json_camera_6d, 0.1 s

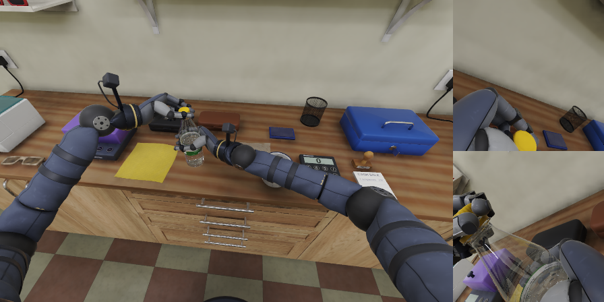R -153 -33 623, -98 18 6, -9 -72 69, 24, tips 14 17 124, 21 62 123, 3 50 124, -12 58 121, -27 82 109. L -102 -111 549, 95 22 23, 0 72 -69, 3, tips 16 -30 123, 18 -49 122, 6 -48 64, -10 -43 56, -22 -41 51. Camera 1367, 0 -69 -72
{"right": {"position": [-0.153, -0.033, 0.623], "rotation": [-0.165, -0.669, -0.725, -0.086, -0.722, 0.686], "gripper": 0.024, "thumb": [0.014, 0.017, 0.124], "index": [0.021, 0.062, 0.123], "middle": [0.003, 0.050, 0.124], "ring": [-0.012, 0.058, 0.121], "little": [-0.027, 0.082, 0.109]}, "left": {"position": [-0.102, -0.111, 0.549], "rotation": [0.316, -0.658, -0.683, -0.002, 0.720, -0.694], "gripper": 0.003, "thumb": [0.016, -0.030, 0.123], "index": [0.018, -0.049, 0.122], "middle": [0.006, -0.048, 0.064], "ring": [-0.010, -0.043, 0.056], "little": [-0.022, -0.041, 0.051]}}

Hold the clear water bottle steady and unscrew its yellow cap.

{"right": {"position": [-0.154, -0.033, 0.625], "rotation": [-0.173, -0.673, -0.720, -0.067, -0.721, 0.690], "gripper": 0.008, "thumb": [0.016, 0.031, 0.123], "index": [0.021, 0.059, 0.122], "middle": [0.005, 0.039, 0.119], "ring": [-0.012, 0.056, 0.120], "little": [-0.027, 0.081, 0.109]}, "left": {"position": [-0.101, -0.114, 0.552], "rotation": [0.307, -0.712, -0.631, 0.249, 0.700, -0.669], "gripper": 0.000, "thumb": [0.023, -0.075, 0.098], "index": [0.025, -0.019, 0.100], "middle": [0.006, -0.046, 0.064], "ring": [-0.010, -0.043, 0.056], "little": [-0.021, -0.041, 0.051]}}
